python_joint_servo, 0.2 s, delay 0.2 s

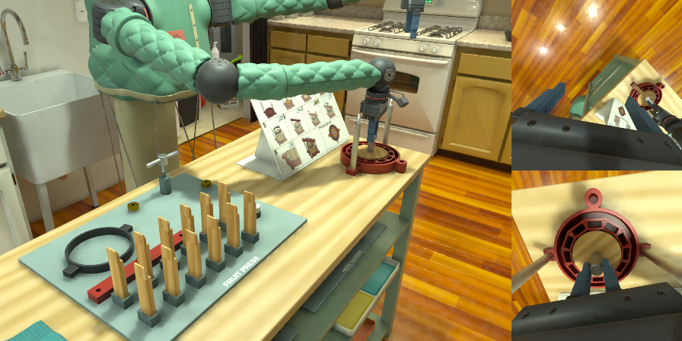R joints 80 10 -86 74 -100 89 54, 871 133 89, 0 0 -100, 17 -99 0, 21. L joints 98 61 -82 91 93 -104 61, 810 492 363, 0 0 -100, 51 -86 0, 110. Torso joints 699. Base. Camera 1396 -1097 615, -57 69 -45, 77 63 0
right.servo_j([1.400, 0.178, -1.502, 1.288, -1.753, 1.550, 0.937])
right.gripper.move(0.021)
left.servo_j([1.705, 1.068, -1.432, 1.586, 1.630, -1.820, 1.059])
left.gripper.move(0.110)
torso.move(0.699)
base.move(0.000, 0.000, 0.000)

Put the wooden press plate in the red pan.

right.servo_j([1.392, 0.175, -1.507, 1.281, -1.759, 1.540, 0.934])
right.gripper.move(0.000)
